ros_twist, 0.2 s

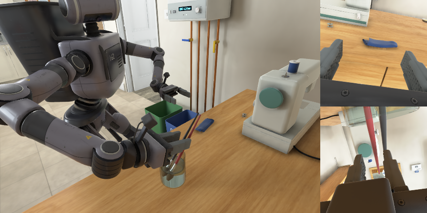R 476 -500 909, 71 65 -27, -67 74 4, 32. L 474 -42 825, 71 -70 -7, -70 -71 -1, 94. Camera 485 -907 1227, -13 88 -46, 99 10 -7

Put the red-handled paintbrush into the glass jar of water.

right_twist: {linear: {x: -0.052, y: -0.049, z: 0.033}, angular: {x: 0.00, y: 0.00, z: 0.00}}
right_gripper: {position: 0.036}
left_twist: {linear: {x: 0.000, y: 0.000, z: 0.000}, angular: {x: 0.00, y: 0.00, z: 0.00}}
left_gripper: {position: 0.094}
